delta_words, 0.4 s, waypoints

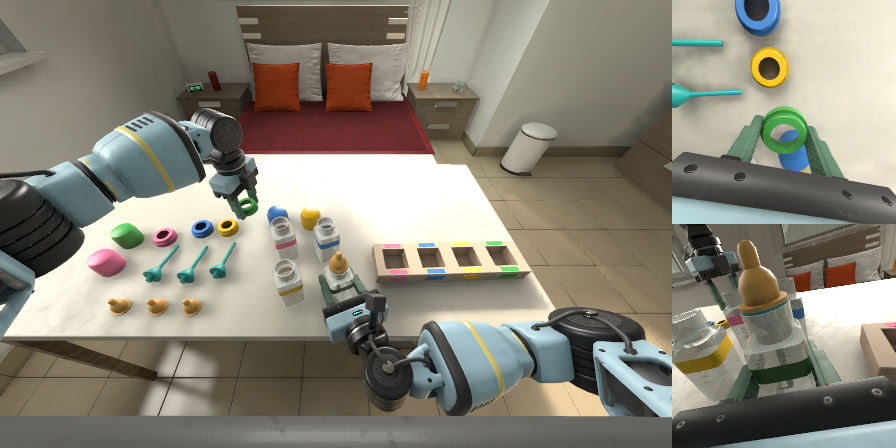R 1 456 251, -36 17 92, 93 0 37, 51. L -233 435 443, 0 100 0, 31 0 95, 52. Base. Head 0 49. Camera 510, 0 75 66, 100 0 0

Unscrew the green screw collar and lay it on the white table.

R right 0 tipaway 0 close 11 L left 1 down 50 away 1 tipaway 0 close 9 B500500500
